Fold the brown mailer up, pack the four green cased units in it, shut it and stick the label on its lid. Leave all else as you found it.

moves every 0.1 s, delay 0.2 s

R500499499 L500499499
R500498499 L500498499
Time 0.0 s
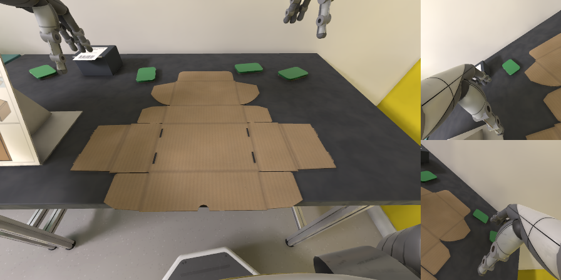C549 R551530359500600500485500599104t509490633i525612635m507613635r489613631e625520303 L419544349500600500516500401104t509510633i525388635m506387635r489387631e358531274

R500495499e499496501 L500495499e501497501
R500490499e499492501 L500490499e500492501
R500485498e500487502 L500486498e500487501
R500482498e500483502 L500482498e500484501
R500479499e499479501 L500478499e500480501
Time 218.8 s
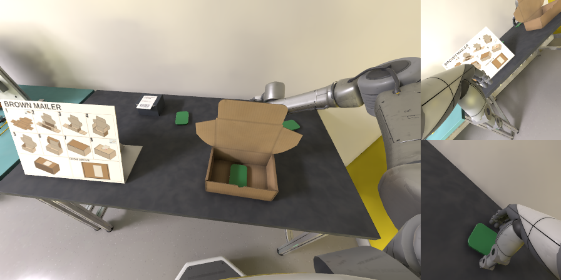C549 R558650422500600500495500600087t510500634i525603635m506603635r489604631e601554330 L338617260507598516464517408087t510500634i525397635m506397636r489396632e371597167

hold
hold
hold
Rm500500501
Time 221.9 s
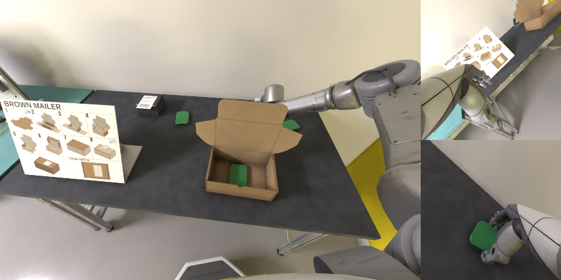C549 R559651422500600500496500600060t512512634i525589635m507589635r489590631e600555330 L338617260507598516464517408087t510500634i525397635m506397636r489396632e371597167

R501471499t502530494
R501459499t502530494
R503454497t502530495e505467495
R507455492500498500500t501530495e509465491
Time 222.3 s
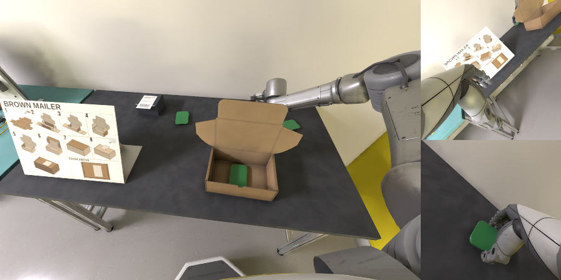C549 R559643421500600500496500600060t512512634i525589635m507590635r489590631e602551329 L338617260507599516464517408087t510500634i525397635m506397636r489396632e371597167

R512461485500495500500t501530495e516470486
R520470476500492500500t501531494e526476478
R528479466500489500500t501531494e532479472
R536487457499485500500t501531494
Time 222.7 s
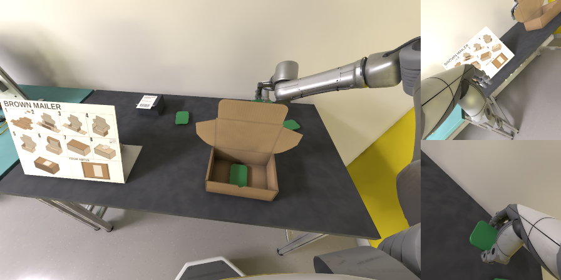C549 R562625417500600501491499600060t512512634i525589635m507589635r489590631e607537325 L338617260507598516464517408087t510500634i525397635m506397636r489396632e371597167

R540491452499483501500t501530494
R541495450499483501500t501530494
R536496455499485500500t501530494
R521497474499491500500t501530494
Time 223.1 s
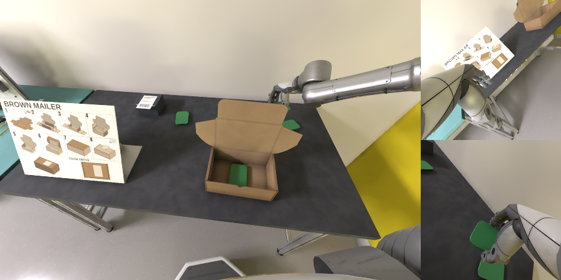C549 R576620400500600501470499595060t512512634i525589635m507589635r489590631e623530310 L338617260507598516464517408087t510500634i525397635m506397636r489396632e371597167

R507499491t501530494
Rt501530495
Rt501530495
Rt501530495
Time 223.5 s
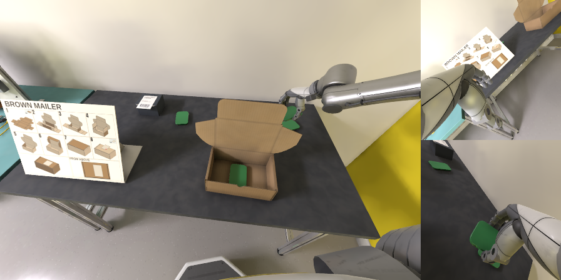C548 R583620391500600501460499591060t512512634i525589635m507589635r489590631e630526300 L337617261507598516464517408087t510500634i525397635m506397636r489396632e370597167

Rt501531494 L501499497500499500500
Rt501531494
Rt501531494
R500499500t501530494
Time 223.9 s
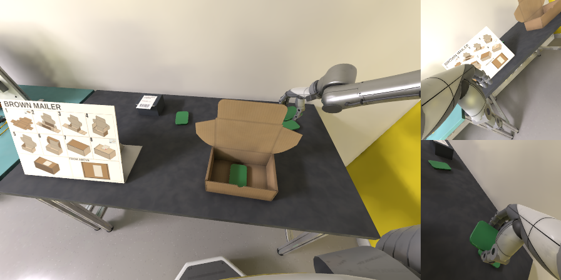C549 R583620391500600501460500592060t512512634i525589635m507589635r489590631e630526300 L337617260507599516464517408087t510500634i525397635m506397636r489396632e371597167

Rt501530494
Rt501531494
Rt501530495
Rt501530495 L502499502501501500500
Rt501530495 L506499508501503500500
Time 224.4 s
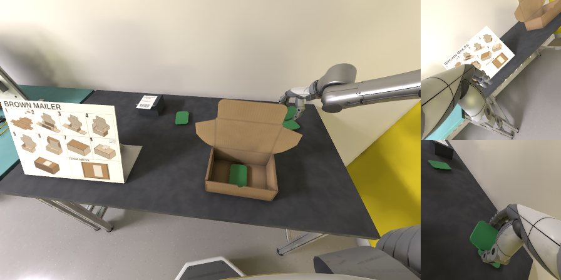C549 R583620391500600500460500592060t512512634i525589635m507589635r489590631e630526300 L337617260507599516464517408087t510500634i525397635m506397636r489396632e371597167

Rt501530494 L510499517502505500500
Rt501531494 L515498526502508500500e489499515
Rt501531494 L521498533503511500500e485497520
Rt501530495 L527496539503513500500e483497525
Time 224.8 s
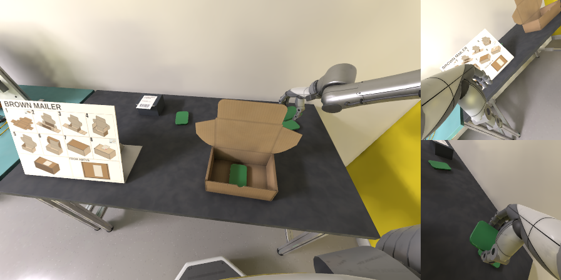C549 R583620391500600500460500592060t512512634i525589635m507589635r489590631e630526300 L340617266508598517460519410087t510500634i525397635m506397636r489396632e369597169

Rt501530495 L533495543504514500500e481496530
Rt501530494 L538493545504516500500e480494534
Rt501531494 L543493545504518500500e479492538
Rt501531494 L547491544504519500500e478487542
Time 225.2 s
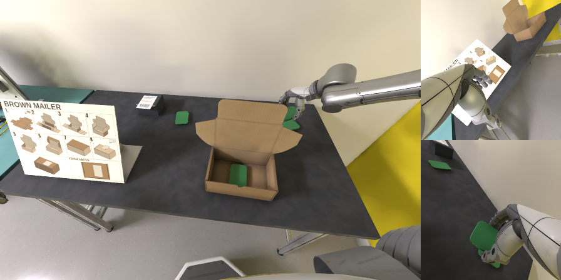C549 R583620391500600500460500592060t512512634i525589635m507589635r489590631e630526300 L355615285511597519440522423087t510500634i525397635m506397636r489396632e360595183

Rt501530495 L551491541503520500500e479484543
Rt501530495 L552490536503519501500e480479543
Rt501530494 L551490530502519502500e482476543
Rt501531494 L549491523501518502500e484470542
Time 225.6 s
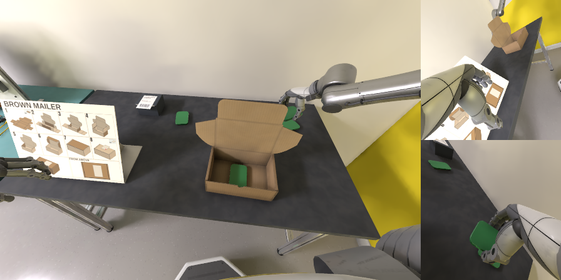C549 R583620391500600500460500592060t512512634i525589635m507589635r489590631e630526299 L375612303516597518421524444087t510500634i525397635m506397636r489396632e351587200

Rt501531494 L545492517500517502500e486465539
Rt501530495 L539494510499515503500e488459534
Rt501530495 L532495504498512504500e491456529
Rt501530494 L524495499497509504500e494453523
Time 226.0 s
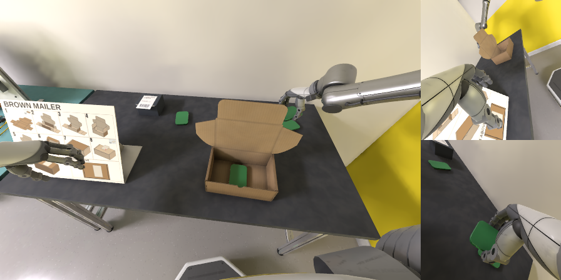C549 R583620390500600500460500592060t512512634i525589635m507589635r489590631e630526299 L392610311516598514409520463087t510500634i525397635m506397636r489396632e346577213

Rt501531494e497497503 L516496495497507504500e497453518
Rt501531494r501495500 L507496491497504504500e501453512
Rt501530495 L499495488496501504500e502452503
Rt501530495 L493496486496497504500e504455496
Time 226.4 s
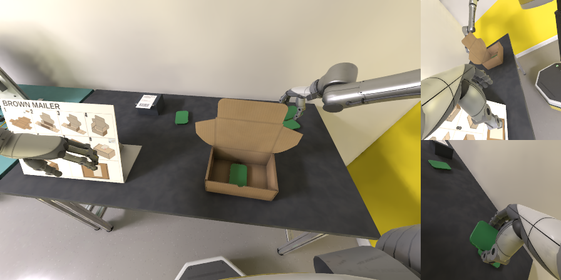C549 R583619390500600500460500592060t512512634i525589635m507589635r489590631e630525299 L401608310510599507404511474087t510500634i525397635m506397636r489396632e343556223

Rt501530494r500495500 L488494485497495504500e506458491
Rt501531494 L484494483498493503500e508462485
Rt501531494 L481493482498491502500e509466480
Rt501530495 L480493482499489502500
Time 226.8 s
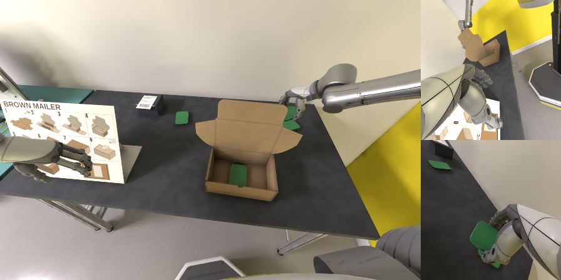C549 R583620390500600500460500592060t512512634i525589635m507589635r489590631e630525299 L397607304504600502405504469087t510500634i525397635m506397636r489396632e345537222

Rt501530495 L480493482500488501500
Rt501530494 L481494481500488500500e510482474
Rt501531494 L482494482501488499500e510488474
Rt501531494 L484495484501488498500e509492474
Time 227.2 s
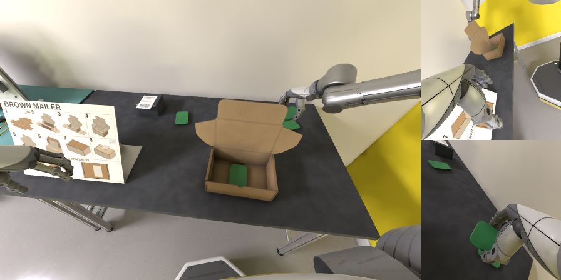C549 R583620390500600500460500592060t512512634i525589635m507589635r489590631e630525299 L388604296502600501412502452087t510500634i525397635m506397636r489396632e351521209

Rt501530495 L486497483501489498500e509494476
Rt501530495 L489497485502490498500e508497478
Rt501530494 L491498487502491498500e507499481
Rt501531494 L493499489501493498500e505500486
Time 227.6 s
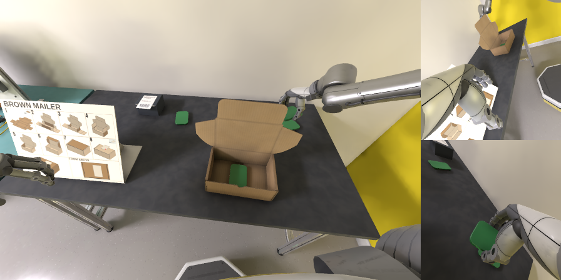C549 R583620391500600500460500592060t512512634i525589635m507589635r489590631e630525299 L382602291504600503420505440087t510500634i525397635m506397636r489396632e354518200

Rt501531494 L494499492501494499500e504501490
Rt501530495 L496499494501496499500
Rt501530495 L498499496500498499500
Rt501530494
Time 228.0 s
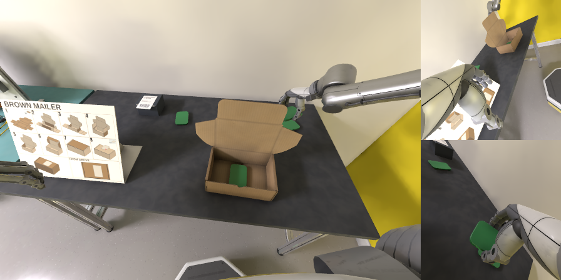C549 R583620391500600500460500592060t512512634i525589635m507589635r489590631e630525300 L379602287506600506427508432087t510500634i525397635m506397636r489396632e357518193

Rt501531494
Rt501531494
Rt501530495
Rt501530495
Rt501530494 B500498493
Rt501531494 B500494481
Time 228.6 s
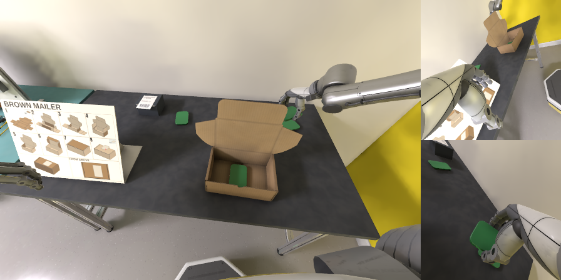C549 R583620391500600500460500592060t512512634i525589635m507589635r489590631e630525300 L379602287506600506428509431087t510500634i525397635m506397636r489396632e357517192

Rt501531494 B499489467
Rt501530495 B499484454
Rt501530495 B499480442
Rt501530495 B498477433
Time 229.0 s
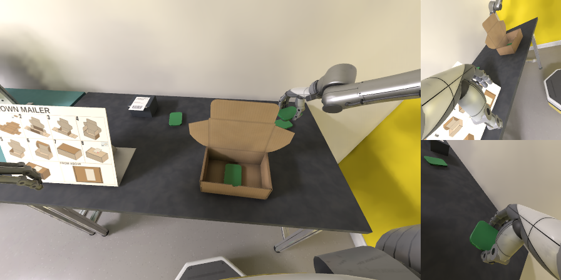C549 R584619391501600500460500592060t512512634i525589635m507589635r489590631e631525300 L379602287507600506428509431087t510500634i525397635m506397636r489396632e359517192

Rt501531494 B497476427
Rt501531494 B498475425
Rt501531495 B498475425
Rt501530495 B498476429
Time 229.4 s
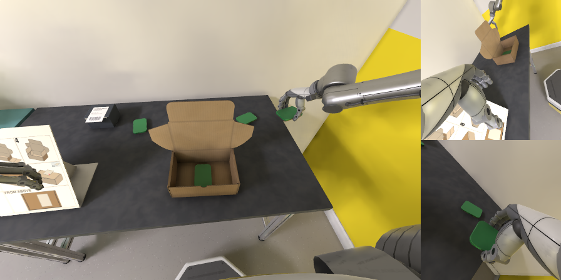C549 R583620390500600500460500592060t512512634i525589635m507589635r489590631e630525299 L379602287507600505428508432087t510500634i525397635m506397636r489396632e357517191

Rt501530495 B498479436
Rt501531494 B499482445
Rt501531494 B499486457
Rt501531495 B499490471
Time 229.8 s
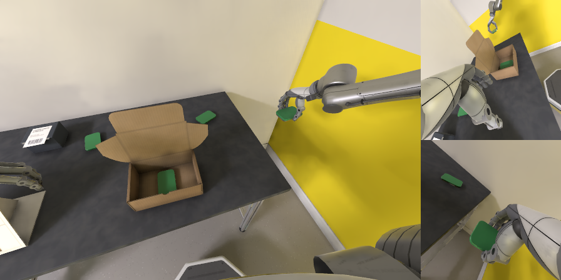C549 R583620390500600500460500592060t512512634i525588635m507589635r489590631e629525299 L379602287506600505428508432087t510500634i525397635m506397636r489396632e357517191

Rt501531495 B499495486
Rt501531495
Rt501531494
Rt501531494
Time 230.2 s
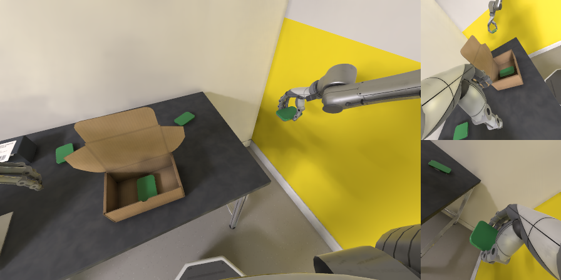C549 R583620391500600500460499592060t512512634i525588635m507589635r489590631e629525299 L379602287506600505428508432087t510500634i525397635m506397636r489396632e356517192

Rt501531494
Rt501530494
Rt501530494
Rt501530494
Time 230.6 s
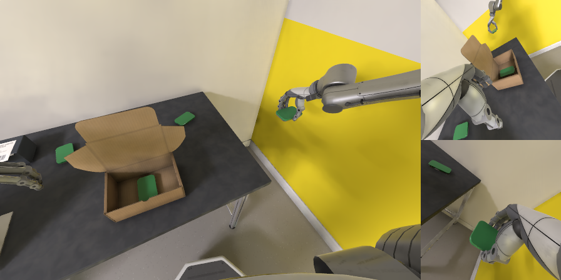C549 R583620391500600500460500592060t512512634i525589635m507589635r489590631e630525300 L379602287507600506428509432087t510500634i525397635m506397636r489396632e358517192

Rt501530495m500493500
Rt501530495
Rt501530495
R492499493500497500500t501531495
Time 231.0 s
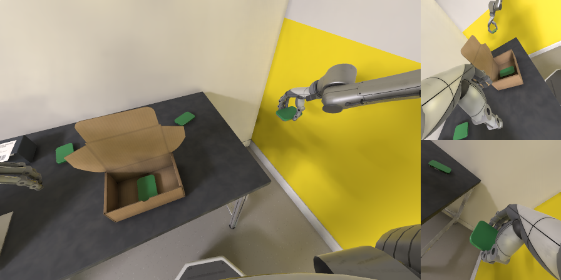C549 R583620391500600500460500592060t512512634i525589635m507590636r489590631e630525300 L379602287506600506428509432087t510500634i525397635m506397636r489396632e357517192

R472500480500491500500t501531495
R454500468500485500500t501531495
R447500463500483500500t501531495
R445500462500482500500t501531494
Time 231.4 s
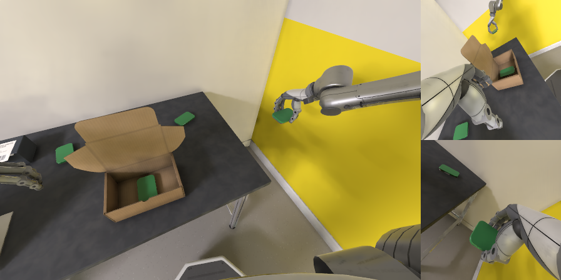C549 R576620385500600500452500588060t512512634i525589635m507589636r489590632e630525299 L379602287506600506428508432087t510500634i525397635m506397636r489396632e357517192

R445500463500482501500t501531494e492500511
R446501463499483501500t501531494e488498515
R445500463499483501500t501530494
R446501463499482500500t501530494
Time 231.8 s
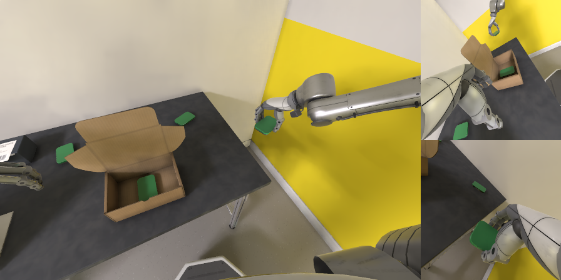C549 R553620371500600501431499573060t512512634i525589635m507589636r489590632e629527301 L379602287507600506428509432087t510500634i525397635m506397636r489396632e357517192

R446500463500482501500t501530495
R446500462500482501500t501530495
R447501462499483501500t501530495
R447501463499483500500t501531495e468503530
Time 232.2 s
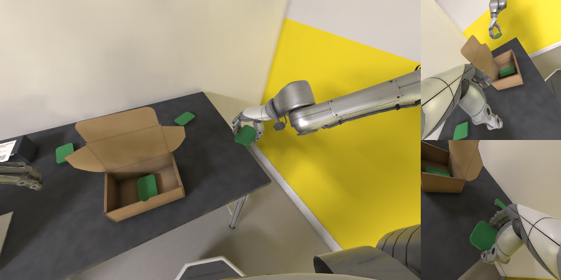C549 R530621355500600501415500553060t512512634i525589635m507589636r489590632e623528309 L379602287507600506428509432087t510500634i525397635m506397636r489396632e357517192

R446500465500482500500t501531495e463502531
R445500466500482501500t501531494e459502531
R444500467500483501500t502531494
R444500470500483501500t502531494
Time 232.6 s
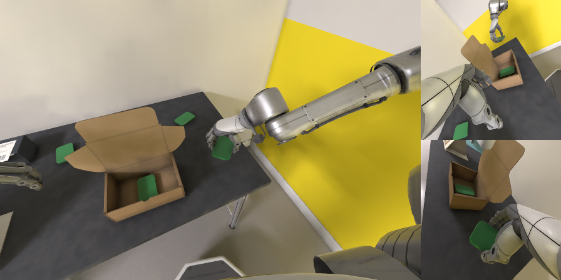C549 R508621340501600501405501530060t512512634i525589635m507589636r489590632e611529321 L379602287506600506428508431087t510500634i525397635m506397636r489396632e357517192

R443500473500483501500t502530494
R443500474499482501500t502530494
R442500476500482501500t502530495i498481497
R441499479500483501500t502530495e426485511
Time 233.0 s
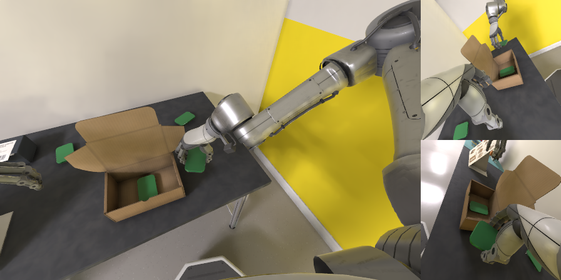C549 R480622327500600500400500501060t512512634i525589635m507590636r489590632e582529335 L379602287506600506428508432087t510500634i525397635m506397636r489396632e358517192

R440499480500483501500t502530495e420479503
R439499481500483501500t502531495
R439500481500483501500t502531495
R449499484501486501500t502531495
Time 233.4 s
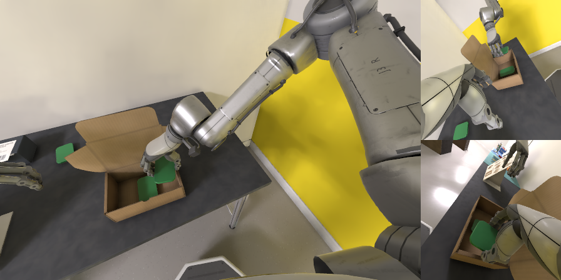C549 R458623319501600500402500479060t512512634i525588635m507589636r489590632e558524338 L379602287506600505428508431087t510500634i525397635m506397636r489396632e358517192

R472498492501493501500t502531494i499482497
Rt502531494
R504498502500500501500t502531494
Rt502531495
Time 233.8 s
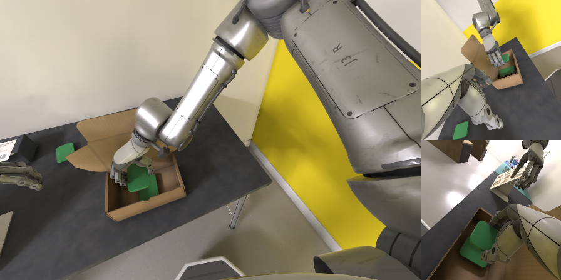C548 R441623314500600500407500463060t512512634i525588635m507589636r489590632e529513330 L380602287507600506428509432087t510500634i525397635m506397636r489396632e359517192

Rt502531495
R499504499t502531495
R500518499t502531495
R502530501t502531495
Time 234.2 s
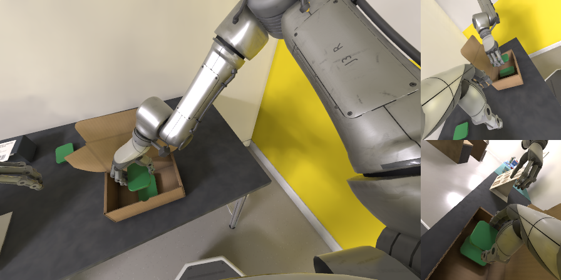C549 R441623314500600500407500463060t512512634i525588635m507589636r489590632e528513330 L380602287506600506428509432087t510500634i525397635m506397636r489396632e358517192

R503535502t502531495m499493499
R503532502t502531494
R502527501t502531494
R501522500t502531495
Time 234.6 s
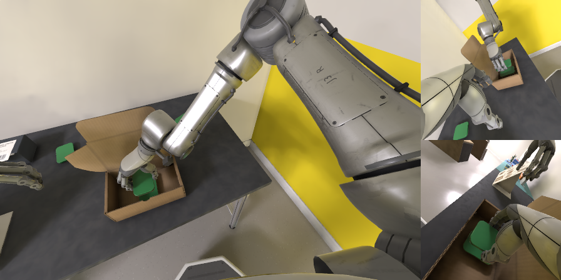C549 R441636315500600500407500463060t512512634i525588635m507589636r489590632e529526334 L380602287507600506428509432087t510500634i525397635m506397636r489396632e358517192

R501517498t502531495r499495499
R502512499t502531495
R502505500t502531495
Rt502531495m500493499
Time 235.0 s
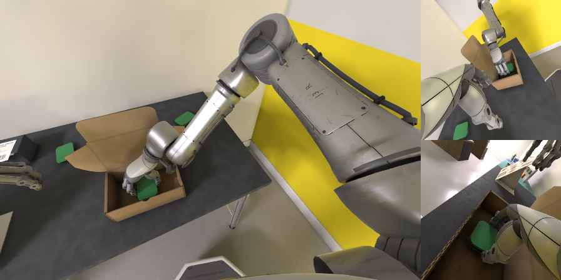C549 R441645315500600500407500463060t512512634i525588635m506589636r489590631e531538337 L380602287507600506428509431087t510500634i525397635m506397636r489396632e358517192

Rt502531495
R501499498t502531495
Rt501519498i499489499m500496499r500497500
Rt500503500i500498500m500499500r500499500
Rt500499500i500501500m500501500r500501500
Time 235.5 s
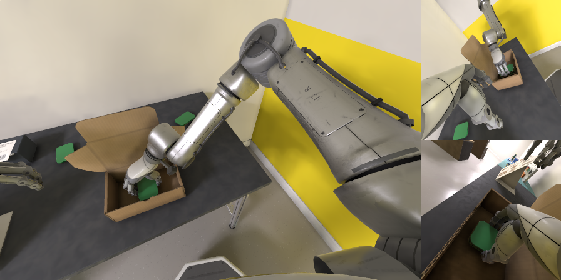C549 R441646316500600500407500463060t512512634i525588635m506589636r488590631e531540338 L380602287507600506428509432087t510500634i525397635m506397636r489396632e358517192

hold
Ri500501500m500501500r500502500
Rt500501500i500501500m500502500
Rt500497500i500504500m500505500r500504500
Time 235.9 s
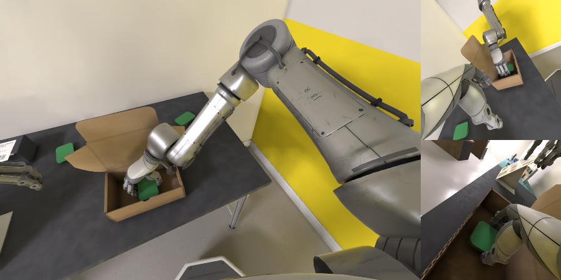C549 R441646315500600500407500463064t512509634i525590635m506590636r488591631e531540338 L380602287507600506428509432087t510500634i525397635m506397636r489396632e358517192

Rt499493500i500508500m500507500r500507500
Rt499491499i500511500m500509500r500510500
Rt499492500i500509500m500508500r500509500
Rr500505500
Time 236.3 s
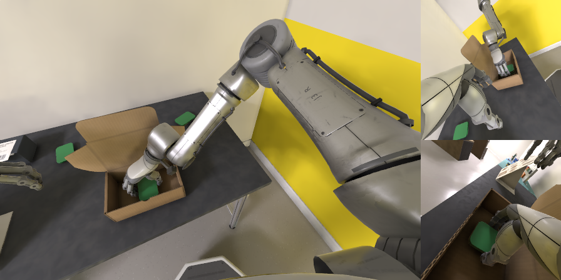C549 R441646316500600500407500463072t511507634i525594635m506595636r488595631e531540338 L380602287507600506428509432087t510500634i525397635m506397636r489396632e358517192

hold
hold
Rt500501500
R501496499
R501488498
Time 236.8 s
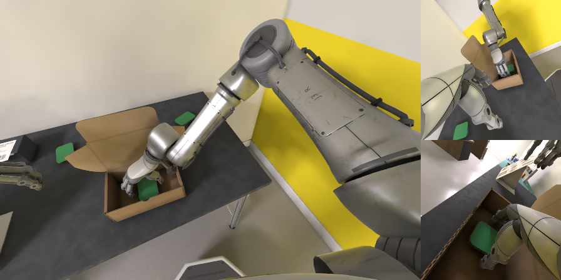C549 R441646316500600500407500463088t510499634i525603635m506603636r488603631e531540338 L380602287507600506428509432087t510500634i525397635m506397636r489396632e358517192

R502477498
R503463497
R506456497
R514458499500502500500
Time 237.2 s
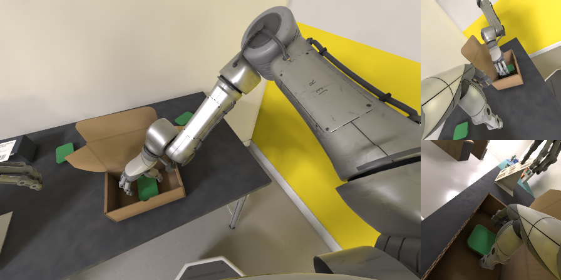C549 R442639315500600500407500463087t510500634i525603635m506603636r488603631e531535337 L380602287507600506428509432087t510500634i525397635m506397636r489396632e358517191

R524467504500504500500
R537478510500507500500
R547487513499509500500
R556494516499511499500
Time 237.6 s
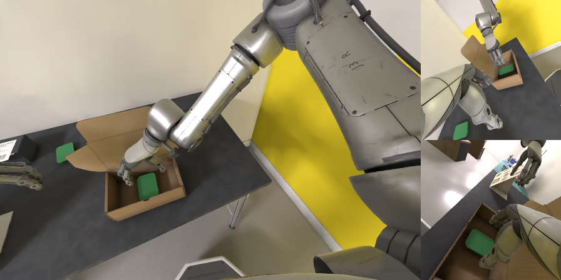C548 R451623317499600501405500469087t510500634i525603635m506603636r488603631e544518336 L380602287507600506428509432087t510500634i525397635m506397636r489396632e359517192

R561497518500512499500
R562499518500512499500
R561499519500512500500
R561499519500512500500
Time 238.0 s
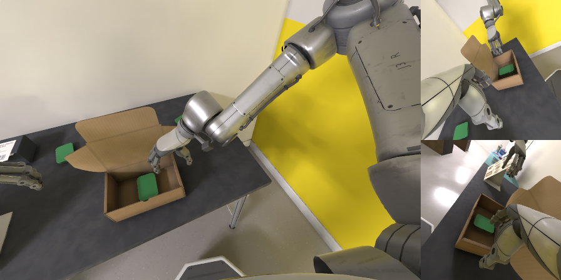C549 R472621324499600501401500483087t510500634i525603635m506603636r488603631e565521336 L379602287507600506428509432087t510500634i525397635m506397636r489396632e358517192

R558500521499512499500
R548500525499512499500
R534500531500512499500e520490487
R517500538500513499500
